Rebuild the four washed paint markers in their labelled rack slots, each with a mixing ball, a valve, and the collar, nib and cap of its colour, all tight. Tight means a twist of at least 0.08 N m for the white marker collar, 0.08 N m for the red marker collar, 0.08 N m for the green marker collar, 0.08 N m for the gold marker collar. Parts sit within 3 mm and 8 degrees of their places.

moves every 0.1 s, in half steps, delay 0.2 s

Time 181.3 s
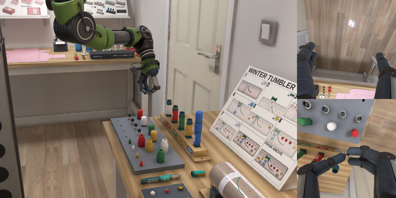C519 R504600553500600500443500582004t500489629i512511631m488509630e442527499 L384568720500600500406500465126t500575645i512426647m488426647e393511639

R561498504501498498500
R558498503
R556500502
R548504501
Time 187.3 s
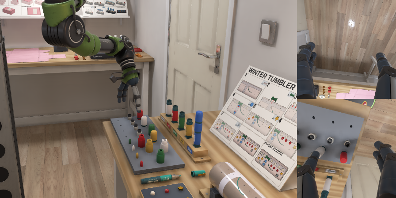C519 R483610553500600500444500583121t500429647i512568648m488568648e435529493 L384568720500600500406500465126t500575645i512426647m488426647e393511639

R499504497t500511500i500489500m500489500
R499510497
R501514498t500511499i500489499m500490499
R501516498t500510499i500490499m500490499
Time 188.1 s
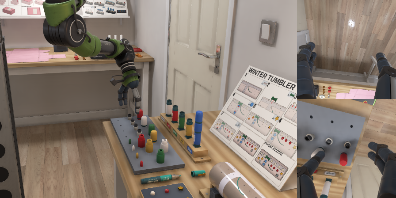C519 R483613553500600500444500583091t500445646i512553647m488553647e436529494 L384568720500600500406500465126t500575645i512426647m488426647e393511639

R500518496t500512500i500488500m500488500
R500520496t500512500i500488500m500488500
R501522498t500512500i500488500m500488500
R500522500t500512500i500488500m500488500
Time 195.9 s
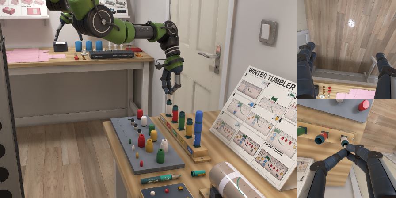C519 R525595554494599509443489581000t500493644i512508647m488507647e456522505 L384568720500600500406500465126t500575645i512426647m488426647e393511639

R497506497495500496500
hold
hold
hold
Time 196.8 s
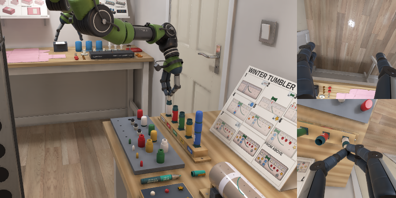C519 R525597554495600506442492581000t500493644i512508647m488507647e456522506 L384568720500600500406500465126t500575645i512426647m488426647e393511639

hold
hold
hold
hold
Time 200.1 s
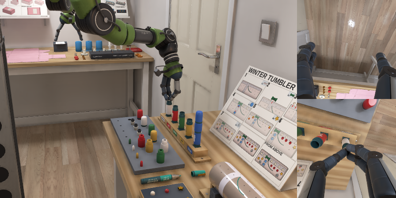C519 R525602554496600506442492581000t500493644i512508647m488507647e457521507 L384568720500600500406500465126t500575645i512426647m488426647e393511639

hold
hold
hold
hold
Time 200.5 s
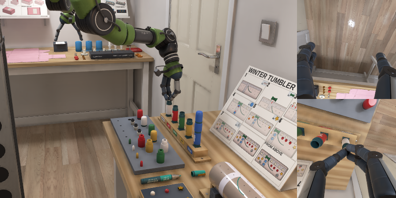C519 R525602554496600506442492581000t500493644i512508647m488507647e457521507 L384568720500600500406500465126t500575645i512426647m488426647e393511639

hold
hold
R497508497
hold
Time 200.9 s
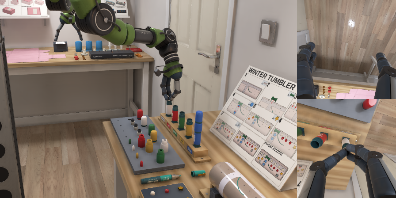C519 R525602554496600506442492581000t500493644i512508647m488507647e457521507 L384568720500600500406500465126t500575645i512426647m488426647e393511639

R497512497
hold
hold
R498512495
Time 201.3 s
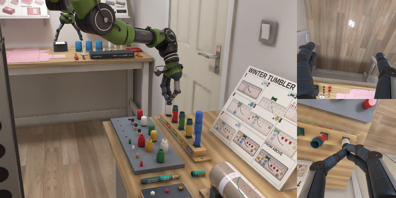C519 R525602554496600507442492581000t500492644i512508646m488507646e457521508 L384568720500600500406500465126t500575645i512426647m488426647e393511639

hold
hold
hold
hold
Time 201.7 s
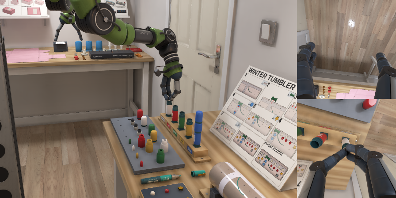C519 R525602554496600507442492581000t500492645i512508646m488506646e458521508 L384568720500600500406500465126t500575645i512426647m488426647e393511639

R497510497
R497506497i500484491
R497502497
R497498497
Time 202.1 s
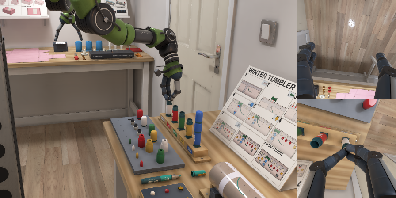C519 R525602554496600507442492581000t500492645i512508646m488506646e458521508 L384568720500600500406500465126t500575645i512426647m488426647e393511639

R497494497
R499492497
hold
hold
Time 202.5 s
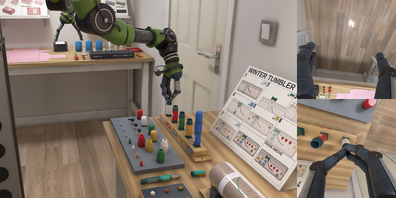C519 R525602554495600506442492581000t500492645i512508646m488506646e457521507 L384568720500600500406500465126t500575645i512426647m488426647e393511639

hold
hold
hold
R499502497
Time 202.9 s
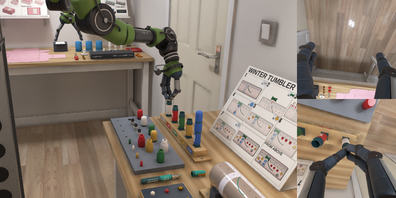C519 R525601554495600506442492581000t500492645i512508646m488506646e457521507 L384568720500600500406500465126t500575645i512426647m488426647e393511639

R497504497
R497506497
R499508497
R499508497
R499510497
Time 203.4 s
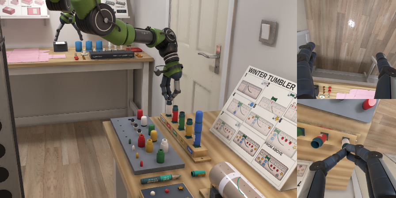C519 R525602554495600506442492581000t500492645i512508646m488506646e457521507 L384568720500600500406500465126t500575645i512426647m488426647e393511639

R499512497
R499516497
R499518497
R499520497t500514493i500488495m500489495
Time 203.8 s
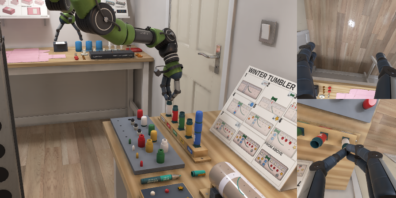C519 R525602555496600506442492581000t500492645i512508646m488506646e458521508 L384568719500600500406500465126t500575645i512426647m488426647e393511639

hold
R498520495
hold
hold
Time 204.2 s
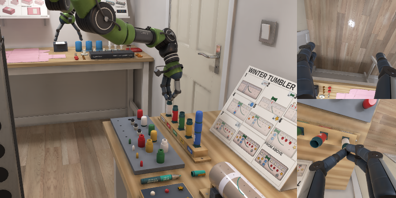C519 R525602555496600507442492581000t500492644i512508646m488506646e458520508 L383568719500600500406500465126t500575645i512426647m488426647e393511639

R498510495
R496500494t500510495i500491496m500491496
Rt500503499i500497499m500497499
R497498497t500499500i500501500m500501500
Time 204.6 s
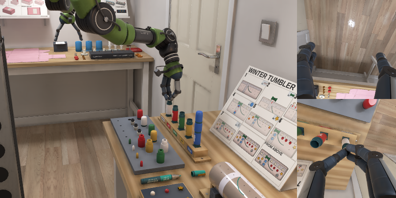C519 R525602554496600507442492581000t500493644i512508646m488507646e458521508 L384568720500600500406500465126t500575645i512426647m488426647e393511639

Rt500497501i500502500m500502500
Rt500496500i500503500m500503500
Rt500495500i500504500m500505500
Rt500490501i500510500m500512500
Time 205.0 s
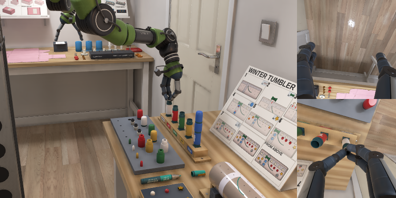C519 R525602554495600506442492581001t500491644i512510646m488508646e457521507 L384568720500600500406500465126t500575645i512426647m488426647e393511639

Rt500492501i500508500m500510500
Rm500507500
hold
Rt500499500
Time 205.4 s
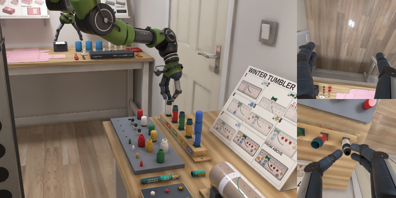C519 R525602554495600506442492581019t500482645i512518646m488518646e457521507 L384568720500600500406500465126t500575645i512426647m488426647e393511639

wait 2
R499490497
R499480497
R493470495
R485466494
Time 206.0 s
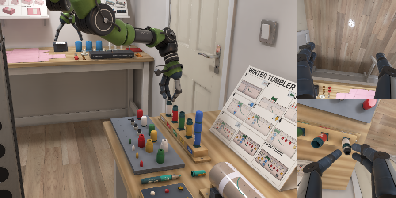C519 R525601554496600506442492581021t500480645i512519646m488519646e457521507 L384568720500600500406500465126t500575645i512426647m488426647e393511639

R469472487500502500500
R454482480500504500500
R439496474500506500500
R433506474500506500500
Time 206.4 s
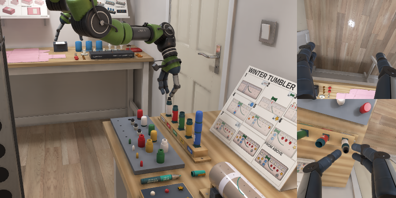C519 R522596553496600506443492582021t500480645i512519646m488519646e454523505 L384568720500600500406500465126t500575645i512426647m488426647e393511639

R429514472502508501500
R427520473502508501500
R428528471502508501500
R428532471500508500500
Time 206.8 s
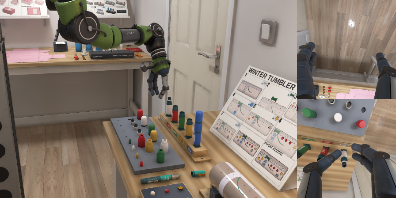C519 R511598549496600507446492584021t500480645i512519646m488519646e446527498 L384568720500600500406500465126t500575645i512426647m488426647e393511639

R429536472499508502500
R433538474501508503500
R437540475502506501500
R442542477
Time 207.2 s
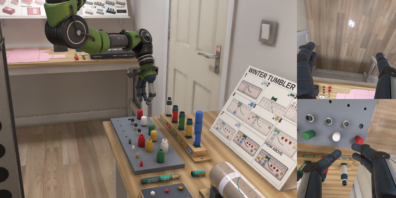C519 R498603544496600507450492586021t500480645i512519646m488519646e438529491 L384568720500600500406500465126t500575645i512426647m488426647e393511639

R454546480
R468550484
R481550490
R489548495
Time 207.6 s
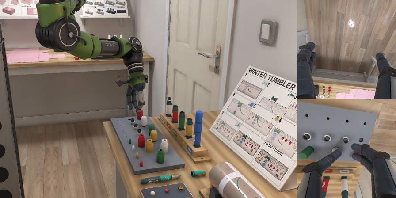C519 R489611541496600508452492588021t500480645i512519646m488519646e433530486 L384568720500600500406500465126t500575645i512426647m488426647e393511639

R496540498
R498532499
R499520497
hold
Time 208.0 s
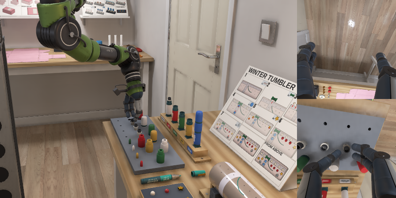C519 R487619541496600508452491587021t500480645i512519646m488519646e433530486 L384568720500600500406500465126t500575645i512426647m488426647e393511639

hold
hold
Rt500503500i500496500m500496500
R500500496t500504500
Ri500496500m500496500
